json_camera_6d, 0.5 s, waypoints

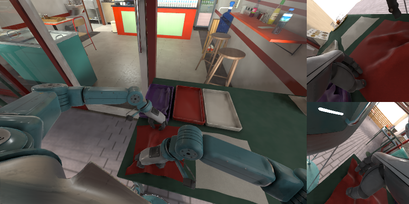R -8 246 438, 1 69 72, -100 -6 7, 50, tips 15 14 125, 21 79 125, 4 80 125. L 19 134 595, -1 69 72, -98 -15 14, 18, tips 15 -31 124, 21 -63 125, 4 -63 125. Base. Head 28 46. Camera 536, 0 -69 -72
{"right": {"position": [-0.008, 0.246, 0.438], "rotation": [-0.095, 0.718, -0.689, -0.995, -0.062, 0.072], "gripper": 0.050, "thumb": [0.015, 0.014, 0.125], "index": [0.021, 0.079, 0.125], "middle": [0.004, 0.080, 0.125]}, "left": {"position": [0.019, 0.134, 0.595], "rotation": [-0.208, 0.704, -0.679, -0.978, -0.154, 0.140], "gripper": 0.018, "thumb": [0.015, -0.031, 0.124], "index": [0.021, -0.063, 0.125], "middle": [0.004, -0.063, 0.125]}, "base": [0.000, 0.000, 0.000], "head": [0.489, 0.804]}

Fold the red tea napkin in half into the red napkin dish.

{"right": {"position": [0.002, 0.266, 0.461], "rotation": [-0.121, 0.716, -0.688, -0.993, -0.081, 0.090], "gripper": 0.051, "thumb": [0.015, 0.015, 0.125], "index": [0.022, 0.079, 0.125], "middle": [0.004, 0.080, 0.125]}, "left": {"position": [0.018, 0.135, 0.596], "rotation": [-0.208, 0.703, -0.680, -0.978, -0.156, 0.138], "gripper": 0.018, "thumb": [0.014, -0.030, 0.124], "index": [0.021, -0.063, 0.126], "middle": [0.004, -0.063, 0.125]}, "base": [0.000, 0.000, 0.000], "head": [0.490, 0.804]}
